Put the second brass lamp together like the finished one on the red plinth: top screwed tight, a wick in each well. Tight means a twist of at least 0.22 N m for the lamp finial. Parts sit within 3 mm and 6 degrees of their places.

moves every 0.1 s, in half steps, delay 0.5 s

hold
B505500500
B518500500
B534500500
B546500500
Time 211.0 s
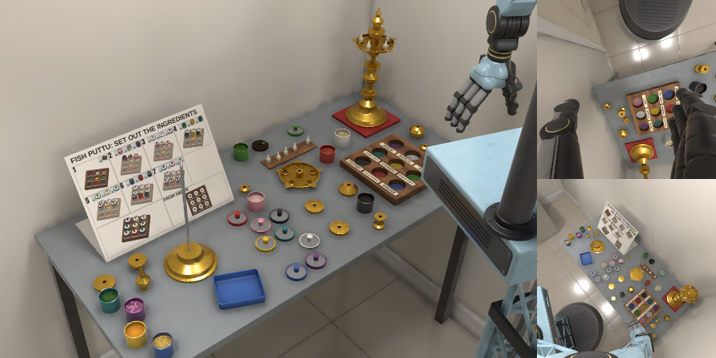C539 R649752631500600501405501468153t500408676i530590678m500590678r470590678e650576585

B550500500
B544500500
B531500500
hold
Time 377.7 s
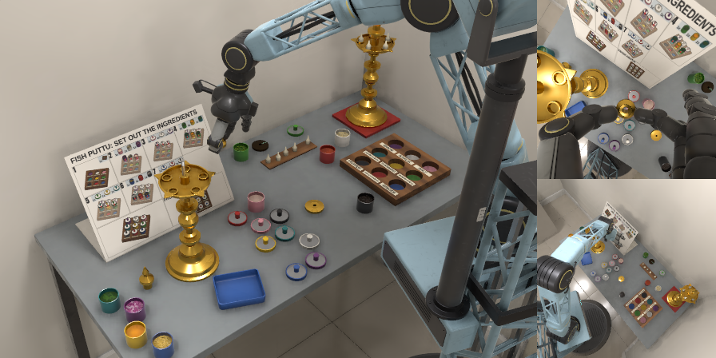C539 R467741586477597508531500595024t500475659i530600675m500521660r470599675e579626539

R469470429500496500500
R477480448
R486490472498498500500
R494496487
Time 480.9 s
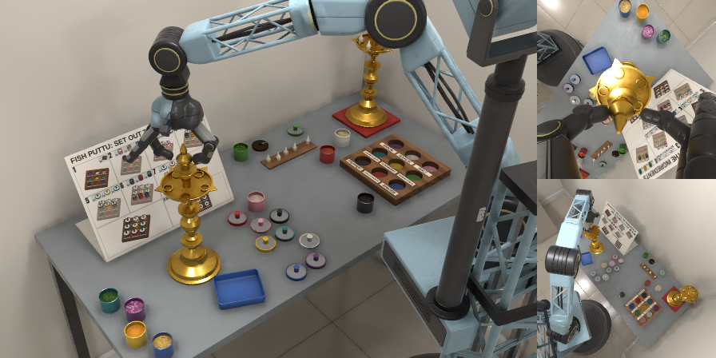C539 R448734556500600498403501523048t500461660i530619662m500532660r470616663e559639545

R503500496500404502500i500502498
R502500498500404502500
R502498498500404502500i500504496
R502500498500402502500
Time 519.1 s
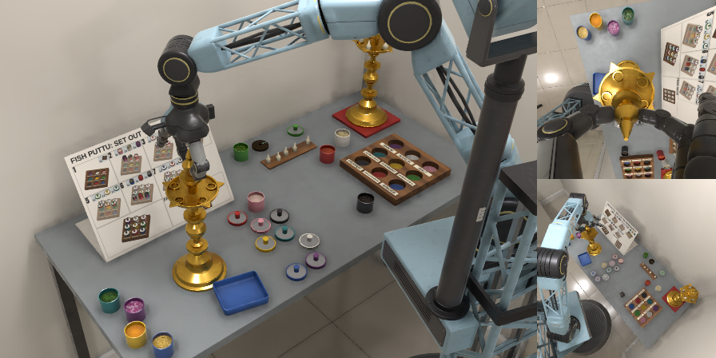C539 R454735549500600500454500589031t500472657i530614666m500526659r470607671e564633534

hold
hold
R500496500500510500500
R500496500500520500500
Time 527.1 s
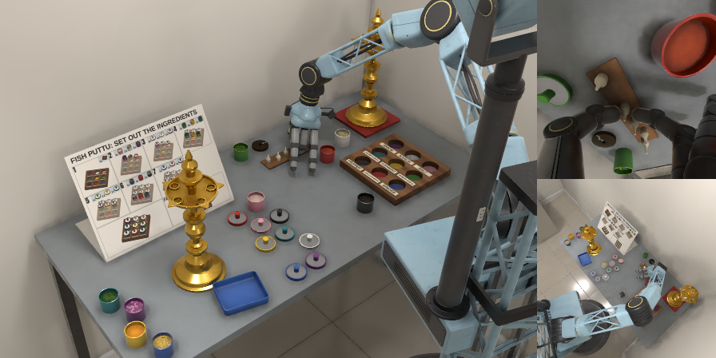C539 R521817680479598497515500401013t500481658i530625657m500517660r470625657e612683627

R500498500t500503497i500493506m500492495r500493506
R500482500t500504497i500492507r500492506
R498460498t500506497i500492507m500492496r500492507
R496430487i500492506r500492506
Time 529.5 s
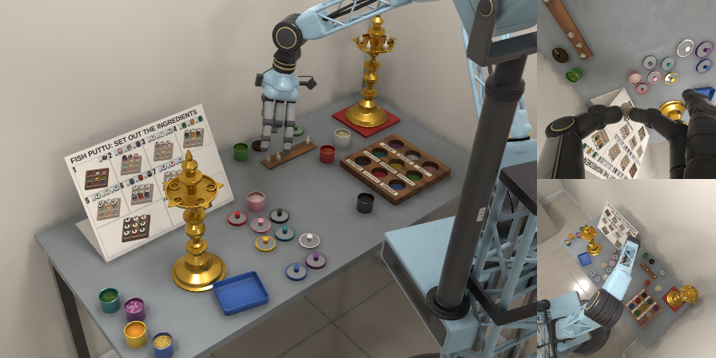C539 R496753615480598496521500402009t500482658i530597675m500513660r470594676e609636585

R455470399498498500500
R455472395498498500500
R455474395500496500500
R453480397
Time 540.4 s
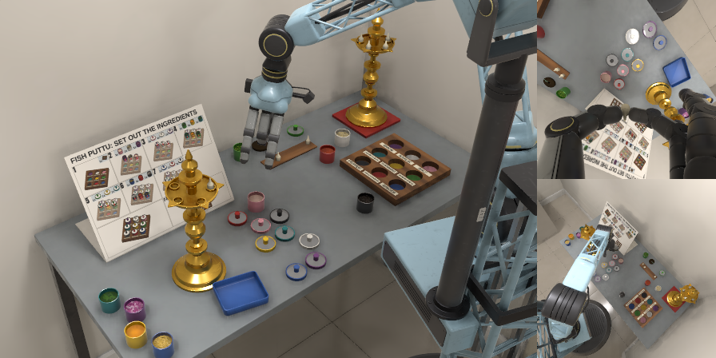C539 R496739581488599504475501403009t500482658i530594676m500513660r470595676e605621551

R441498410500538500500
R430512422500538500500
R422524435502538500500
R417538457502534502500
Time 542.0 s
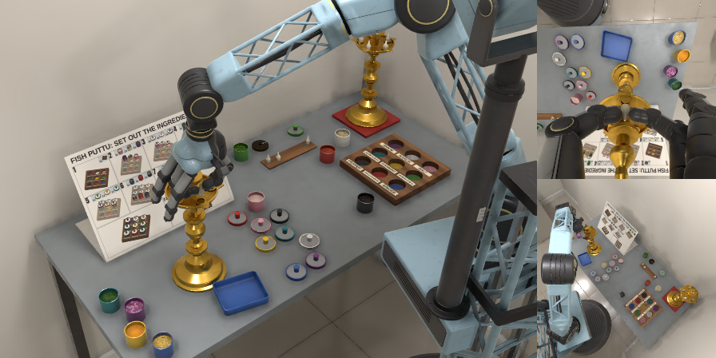C539 R460742537492599513416500445009t500482658i530594676m500513660r470595676e571631545

R500516500
R500514500t500504498m500494497
R502510502t500501499m500498499
R502506500t500499500m500501500
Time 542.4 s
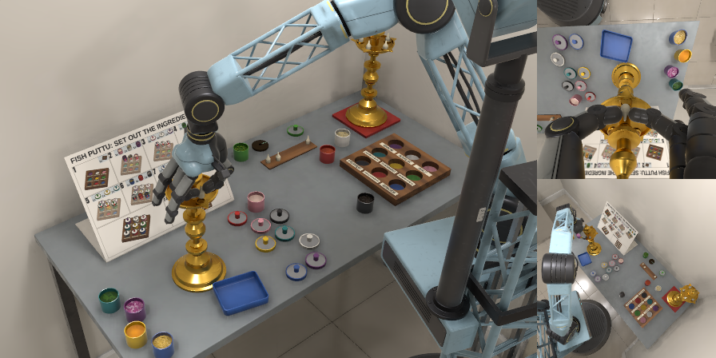C539 R460746537492599513416500445009t500482658i530594676m500513660r470595676e570632545

hold
Rt500498500
Rt500497500i500511494m500505500r500511494
Rt500495500i500519489m500507500r500517491
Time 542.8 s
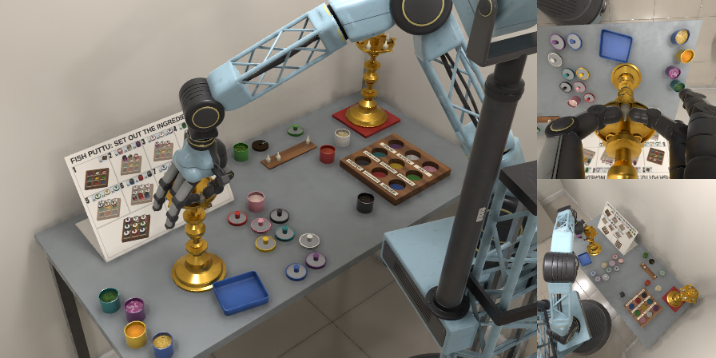C539 R460748537492599513416500445009t500482658i530594676m500513660r470595676e569633546

Rt500497500i500520488r500517490
Rt500498500i500518488r500515490
R500496500i500513491r500513490
R502478498i500508493r500510492
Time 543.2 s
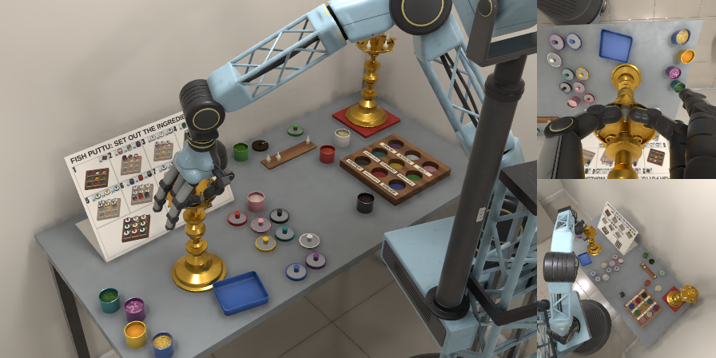C539 R460749537492599513416500445012t500480658i530596675m500515660r470597675e569633546

R508454497i500504496r500507495
R520430503i500502498
R535418513500498500500
R547410524500496500500
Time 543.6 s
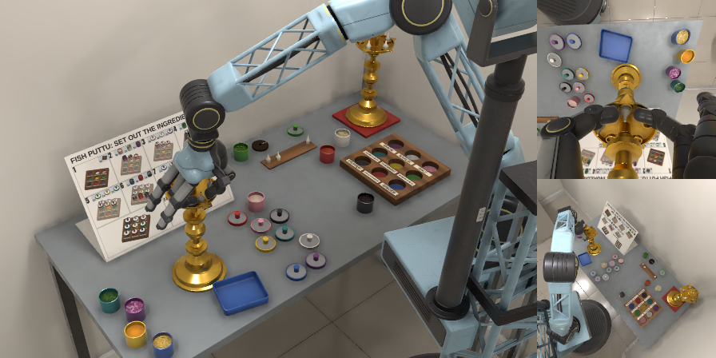C539 R460748537492599513416500445021t500477658i530622660m500521660r470620661e569633546

R558408534500494500500
R564414549500494500500
R567426561500490500500
R566446577500486500500
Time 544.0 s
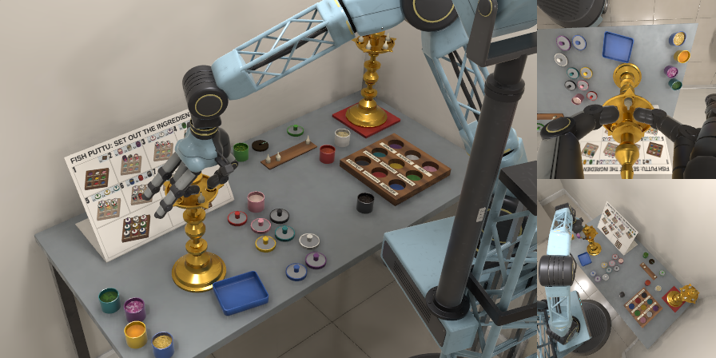C539 R465734539491599513417500444021t500477658i530624657m500521660r470625657e577628543

R565466589500484498500
R559490601500484498500
R553512604500482500500
R545534603502480500500
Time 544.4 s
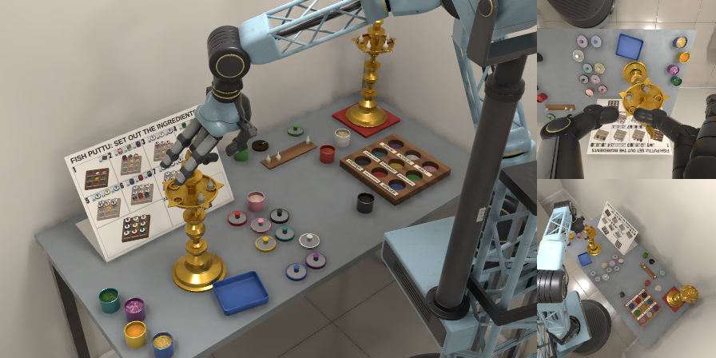C539 R476719547489599513420499440021t500477658i530624657m500521660r470625657e594620539

R537548602502480500500
R529560599502480500500
R528566596500480500500
R524570592502482500500
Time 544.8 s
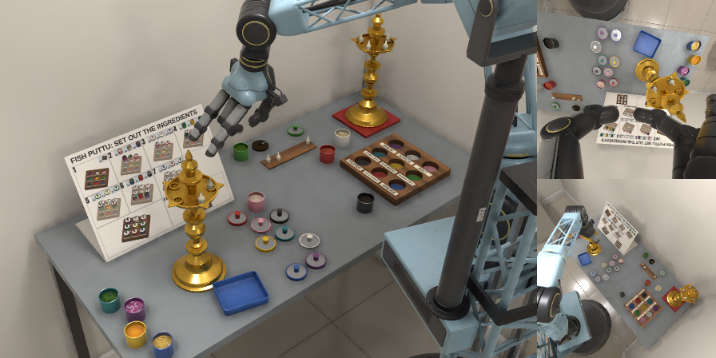C539 R490717569488599511429499429021t500477658i530624657m500521660r470625657e606617537

R522572592502482502500
R519574589502482502500
R519576589502482502500
R517578587502484502500
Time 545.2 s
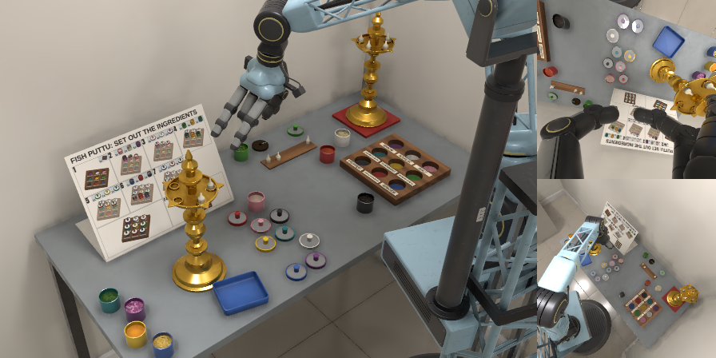C539 R496729589487599510440500420021t500477658i530624657m500521660r470625657e606618544

R517578587502484502500
R517578587502484502500
R515580587502484502500
R513582582502484502500
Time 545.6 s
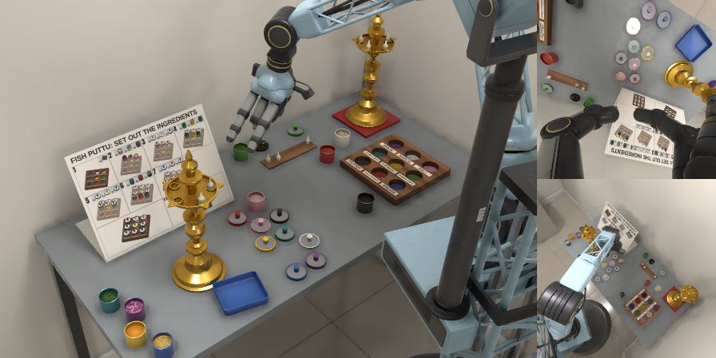C539 R500745607485598508452500413021t500477658i530624657m500521660r470625657e604623557

R513582582502484502500
R511584582502486502500
R509584582502486502500
R508586580502486502500
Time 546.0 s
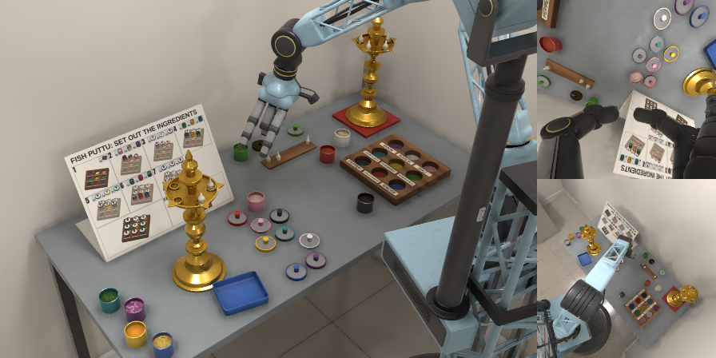C539 R503759622483598507461500408021t500477658i530624657m500521660r470625657e602631574

R510586580502486502500
R508586580502486502500
R506586577502488502500
R504582573502488502500
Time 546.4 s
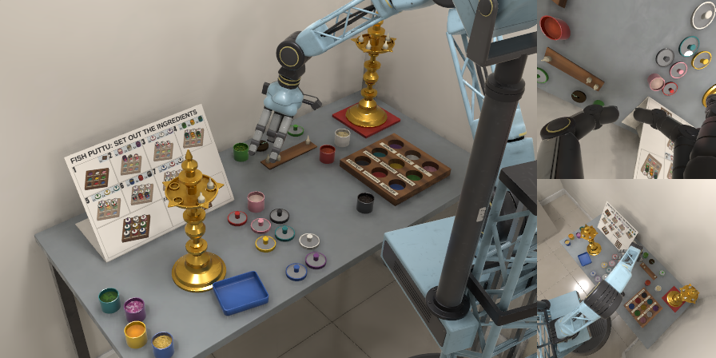C539 R505776639482598505471500404021t500477658i530624657m500521660r470625657e600642591

R503576567502490502500
R503560551502492502500
R502542534
R502518518502498502500
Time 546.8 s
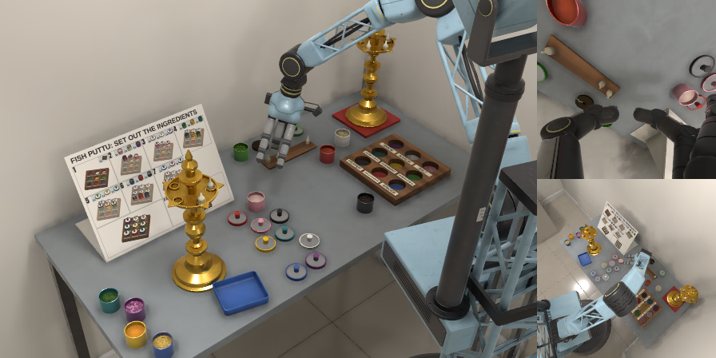C539 R507794656481598503481499402021t500477658i530624657m500521660r470625657e599657607

R501506506
R500500500502500500500
hold
hold
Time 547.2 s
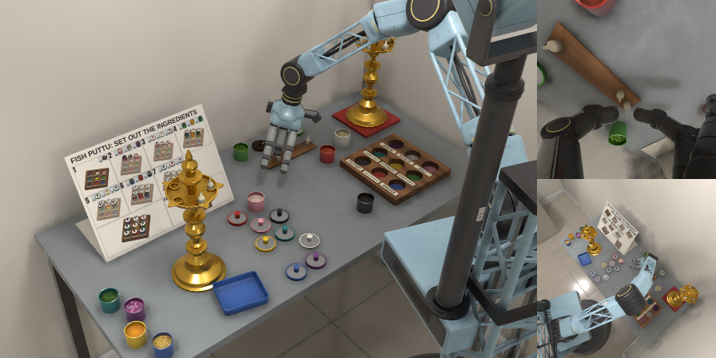C539 R507807667480598502487499401021t500477658i530624657m500521660r470625657e599670616

R500516500
R498532500
R498538500
R500530500
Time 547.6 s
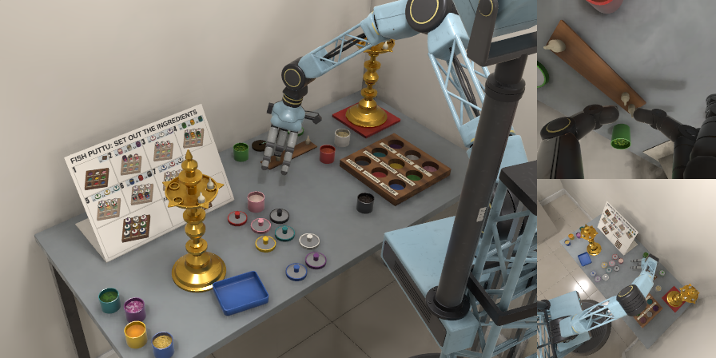C539 R507808667479598503488500401021t500477658i530624657m500521660r470625657e599671617

R500522498
R500518498t500502500m500498500
R500510500t500505500m500495500
Rt500505500m500495500
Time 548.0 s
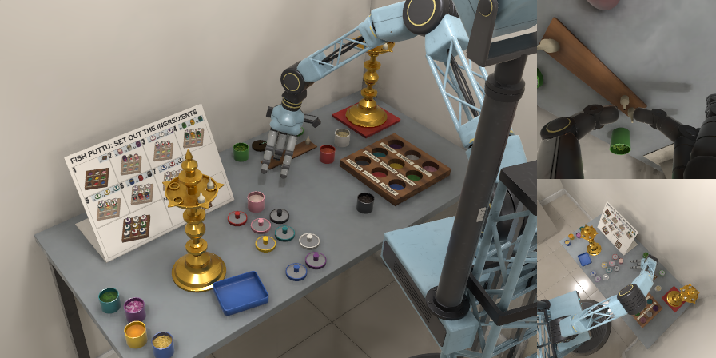C539 R507814668480598502487500401021t500477658i530624657m500521660r470625657e598673618

Rt500504500m500495500
Rt500504500m500495500
Rm500495500
Rt500499500m500499500
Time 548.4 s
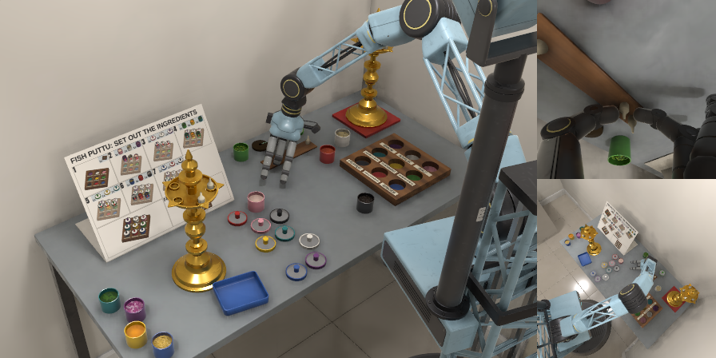C539 R507817667480598503488500401018t500478658i530624657m500519660r470625657e597676619

Rt500500499i500499501m500497498r500499501
Rt500502498i500495505m500495497r500495504
R500498500i500493506m500496497r500494505
R500482500t500504498i500492506m500495498r500493506
R496460497i500493506m500494497r500492506
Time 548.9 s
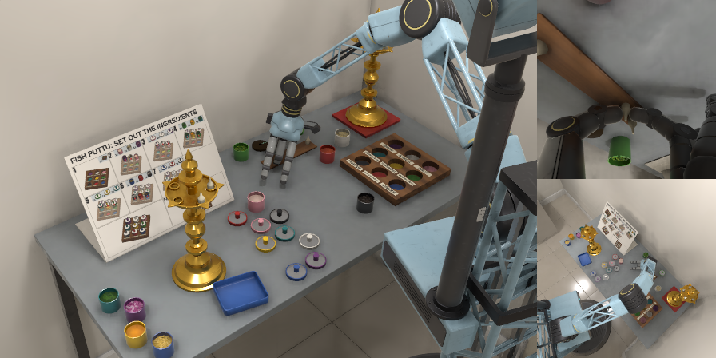C539 R507817667479598503487500401009t500482658i530624657m500514661r470625657e597675619

R484434486500506500500t500505498i500492506m500493497r500492506
R469418474500514500500t500505497i500492505m500492496r500492506
R455410462500522500500i500493505r500492505
R448410453500526500500i500493504r500492505
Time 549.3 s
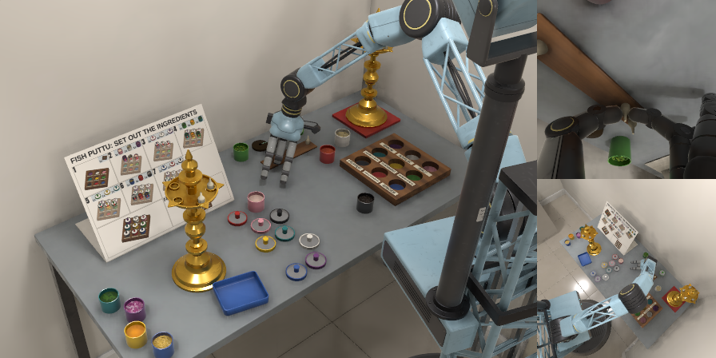C539 R507816667479598503487500401009t500482658i530617663m500513660r470619662e597675619

R444412448498526498500i500492505r500495503
R445412446498528498500i500495503r500494503
R445416446500530498500i500495502
R443416442500530500500
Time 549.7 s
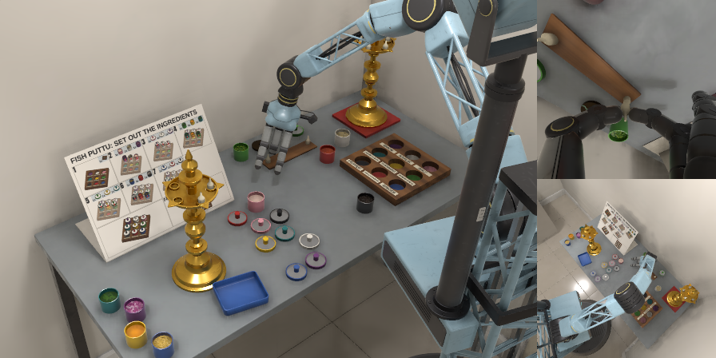C539 R500798662479598505476500403009t500482658i530608670m500513660r470608670e595665611

R444420438500530500500i500497501r500495502
R444422436500530500500i500495502r500495502
R444424434500532498500
R442424432500532498500
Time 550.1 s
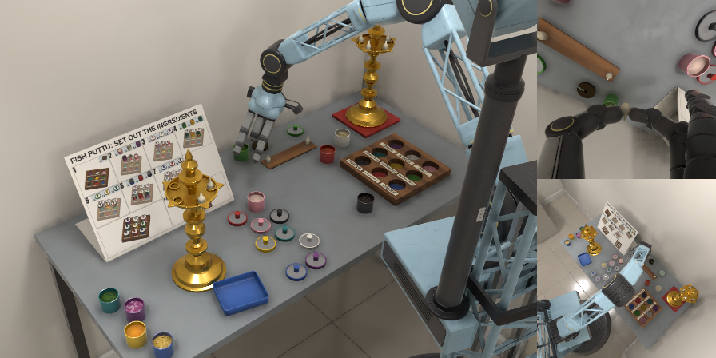C539 R490782652481598509459500409009t500482658i530602674m500513660r470601673e588653598

R445428428498534498500
R443430426500534498500
R443434424500534498500
R444436422500536500500
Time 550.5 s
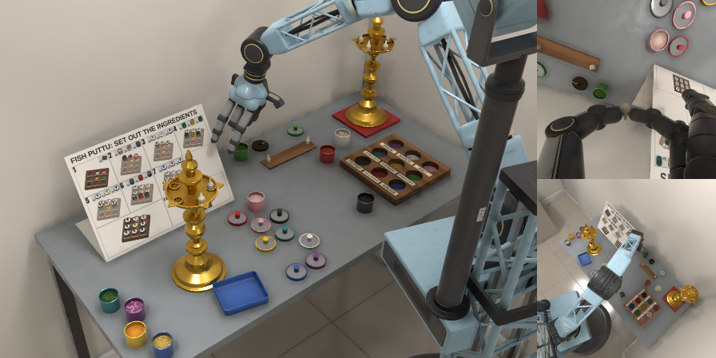C539 R478766639483598513440500420009t500482658i530596676m500513660r470596675e581645584

R444438420500538500500
R444438418500538498500
R443444414500536498500
R444446416500538498500
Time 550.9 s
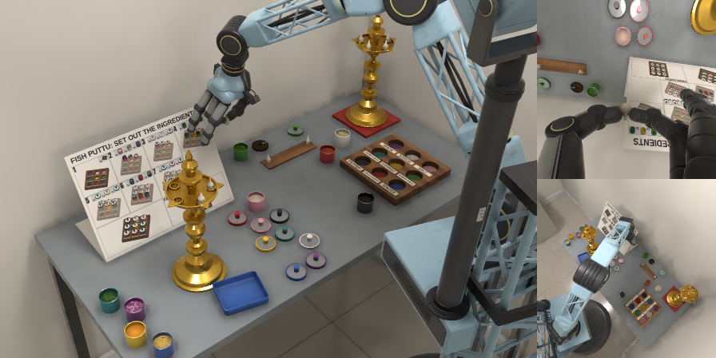C539 R467752625487598516422500437009t500482658i530595676m500513660r470596676e574641571

R447448414500538500500
R447452412500538500500
R447456410500538498500
R449458411500538498500
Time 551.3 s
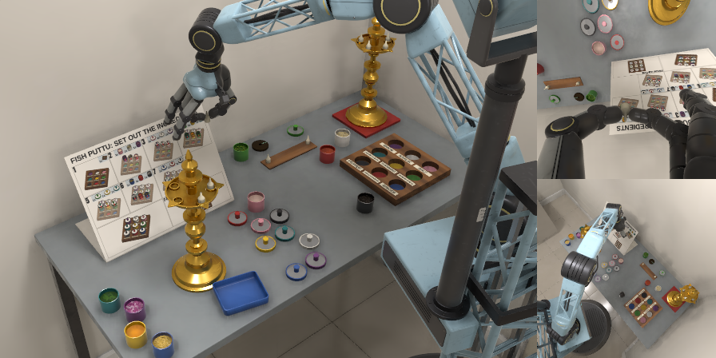C539 R455739608492598519408500460009t500482658i530595676m500513660r470596676e566640559

R451464411500538498500
R457466412500540500500
R461472412500540500500
R467478413500538500500
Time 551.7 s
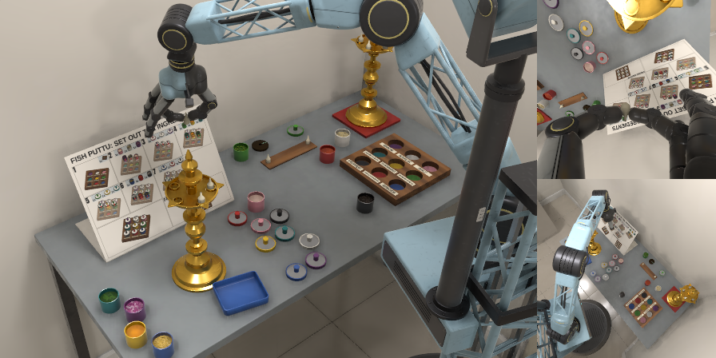C539 R443728588498598521400500490009t500482658i530595676m500513660r470596676e557642550

R473486412500538498500
R481494413500538498500
R493510412500538498500
R507526416500538500500
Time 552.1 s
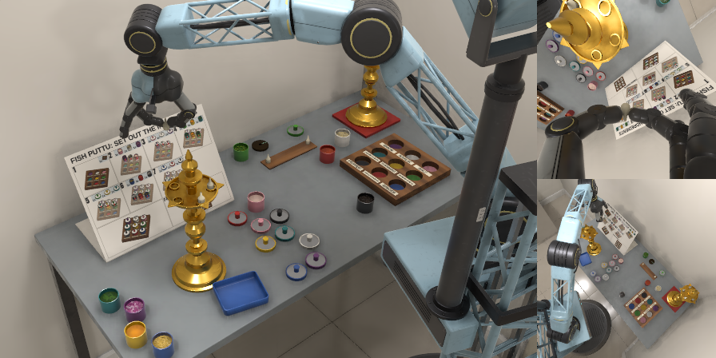C539 R434721570504598520402500519009t500482658i530595676m500513660r470596676e547648541

R528550423500534500500
R545566435500530500500
R556572455500522500500
R557568469498514500500
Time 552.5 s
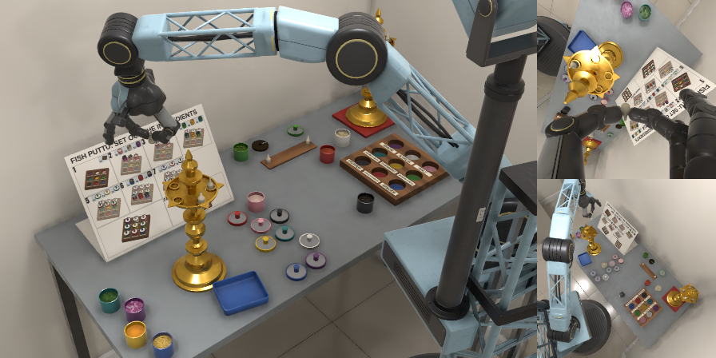C539 R431722552510598519411500545009t500482658i530595676m500513660r470596676e540652532

R545554484
R531538494498502500500
R516518498
hold
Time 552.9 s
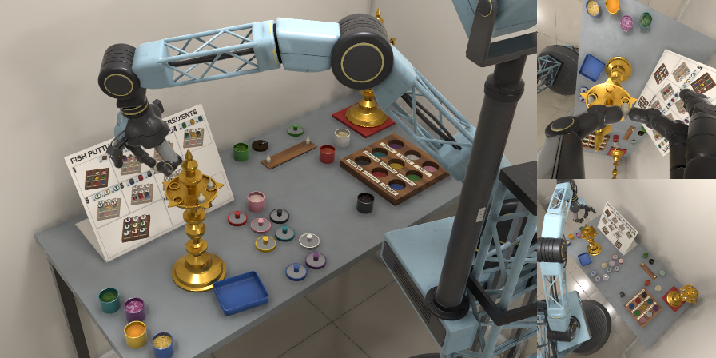C539 R438733541513598517420500560009t500482658i530595676m500513660r470596676e544648526

hold
hold
hold
R501512504
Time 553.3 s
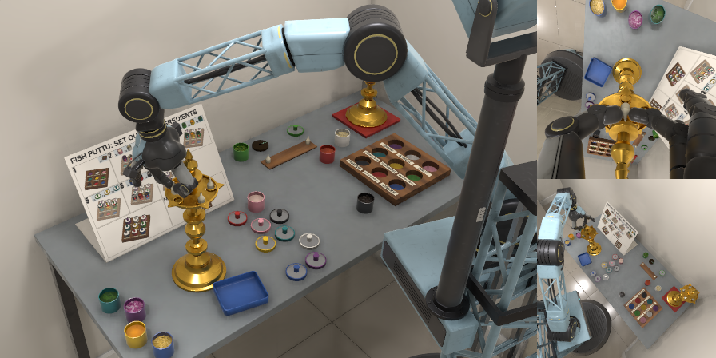C539 R445742538513598516422500563009t500482658i530595676m500513660r470596676e548644526

R501522506
R501526506
R502522502502502500500
R502518500
R502516498500500500500t500504498m500494497r500499500
R500510500t500501499m500498499
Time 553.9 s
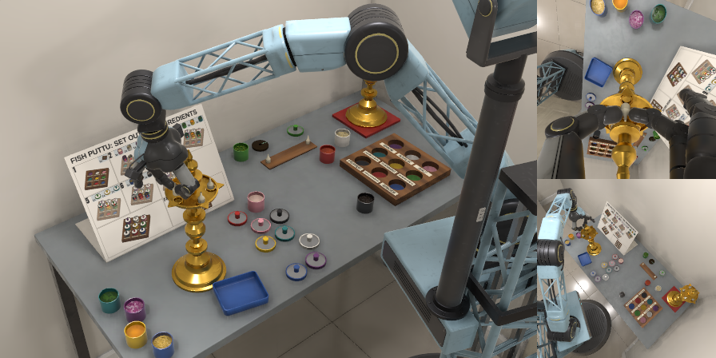C539 R446744539513598516422500563009t500482658i530595676m500513660r470596676e547645526

Rt500499500m500501500r500501500
R500500500r500501500
Rt500499500m500502500
Rt500498500m500502500
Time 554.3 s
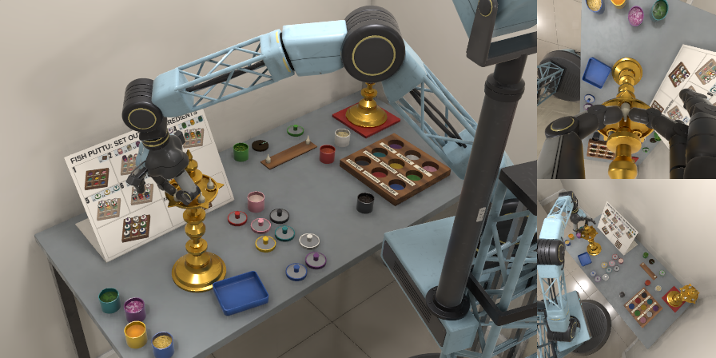C539 R446748539513598516423500563009t500482658i530595676m500513660r470596676e546645526

Rt500496500m500504500
Rt500495500i500510495m500506500r500509495
Rt500497500i500519489r500517490
Ri500520488r500517490
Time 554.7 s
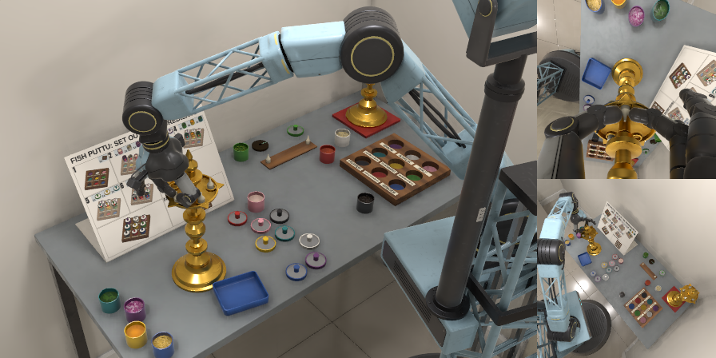C539 R446749539513598516422500563011t500481658i530595676m500515660r470596676e546646526

R500498500i500518488r500515490
R496478499i500512491r500512492
R490456499i500508494r500510492
R469440506i500505496
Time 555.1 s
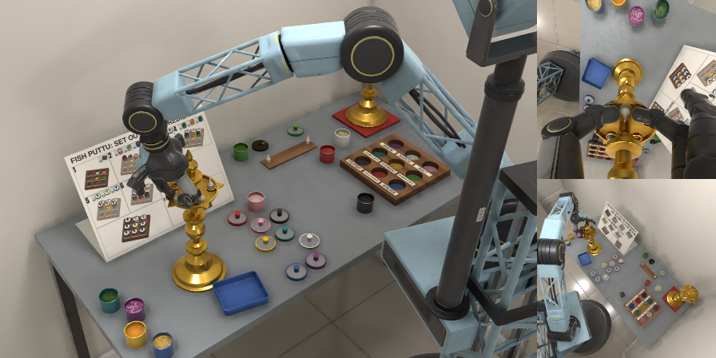C539 R446749539513598516422500563020t500477658i530607669m500520660r470607670e546646526

R445440519r500503497
R428446545500506500500r500502498
R429454567500510500500
R453468593500518500500
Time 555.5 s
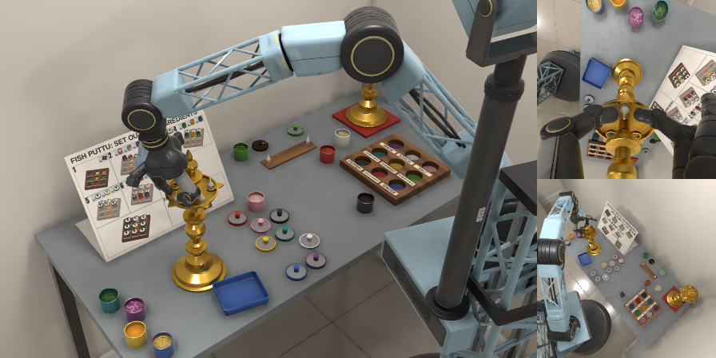C539 R444743539513598516422500563021t500477658i530623658m500521660r470622659e546645526

R484484607500524500500
R515500615500528500500
R536512612500530500500
R550522608502530500500
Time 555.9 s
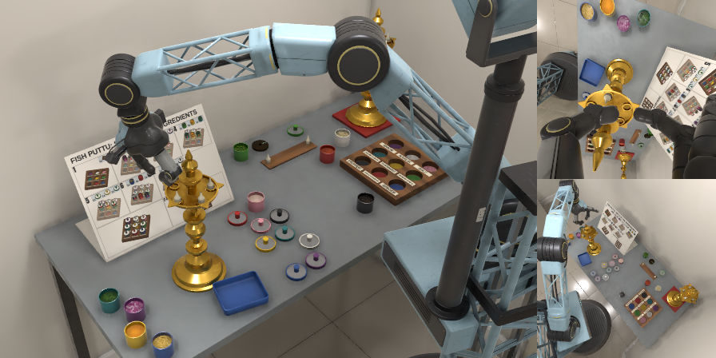C539 R431732549514598515425500567021t500477658i530625657m500521660r470624657e537655529

R559526601502530500500
R566528595500528500500
R568528594500528500500
R571532590500528500500
